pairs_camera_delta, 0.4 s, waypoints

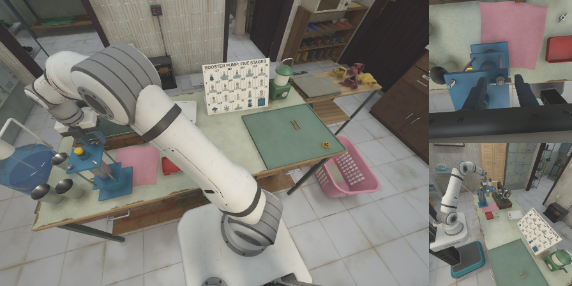R -455 -6 644, 0 58 81, 97 -21 15, 45. Base. Camera 801, 0 -58 -81

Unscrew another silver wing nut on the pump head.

position x=+1 y=+3 z=+5 rotation rx=+0.0 ry=+0.4 rz=+0.6 | base forward=+1 left=+0 turn_left=+0.0
